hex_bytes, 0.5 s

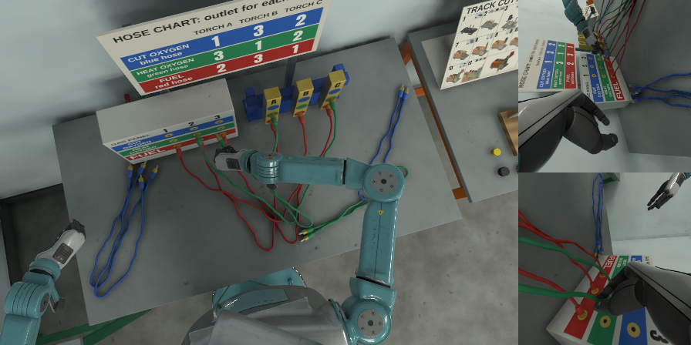R -93 1132 287, -14 77 63, -98 0 -22, 0, tips 14 39 125, 18 55 127, 7 45 62. L -493 1018 42, -45 77 46, -71 0 -70, 10, tips 15 -29 124, 15 -64 126, 7 -43 74. Base. Camera 1274, 0 98 19, 100 0 0

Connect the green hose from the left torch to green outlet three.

7DE7F88139ED879A66FF0800800800800800800800800800800800800800800800E48800800800800800800800800800800800800
